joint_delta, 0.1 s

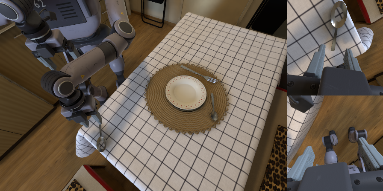R joints 99 0 -83 81 -82 99 -98, 401 47 194, 0 0 -100, 0 -100 0, 94. L joints 72 7 -59 56 52 -95 44, 600 103 74, 18 1 -98, 7 -100 0, 41. Torso joints 305. Camera 787 311 538, -49 0 -87, 16 98 -8

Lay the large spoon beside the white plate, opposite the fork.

L477493494472485535492500
